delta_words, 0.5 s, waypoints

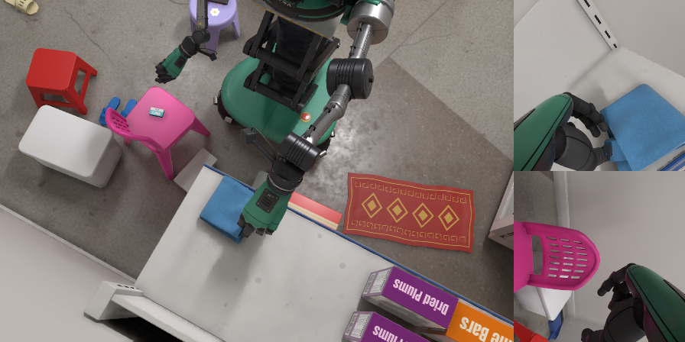R -333 1612 854, -77 61 17, -22 1 -98, 34, tips 15 13 125, 15 80 126, 7 43 74, -10 40 66, -21 39 60. L 13 1014 188, -4 100 -6, 57 8 82, 17, tips 15 -31 125, 23 -63 125, 6 -63 125, -10 -40 66, -21 -39 60. Camera 2189, 2 96 28, 100 -2 0

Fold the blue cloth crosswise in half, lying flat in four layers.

R right 0 open 1i500501500m500500500r500500500l500500500 L right 1 down 18 tipaway 1 tipright 1 open 1t500500500i500500500m500500500r500500501l500500499
